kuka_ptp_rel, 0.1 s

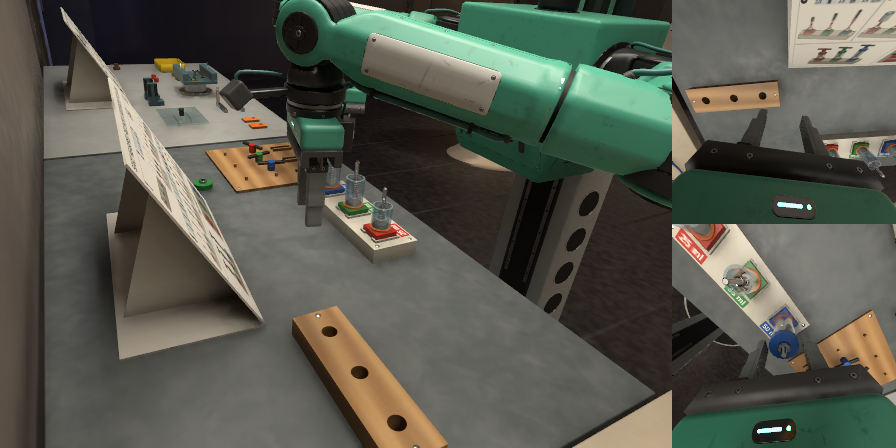R joints 98 47 -94 130 -85 88 -159, 425 -163 130, 0 0 -100, 88 -47 0, 50. L joints 94 35 -84 88 -87 99 -142, 646 178 185, 0 0 -100, -26 -96 0, 49. Torso joints 580. Base. Camera 888 658 453, -45 -76 -48, -88 47 7

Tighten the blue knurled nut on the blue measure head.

R: PTP_REL {A1 -0.01, A2 -0.03, A3 0.04, A4 -0.02, A5 0.02, A6 0.05, A7 -0.58}
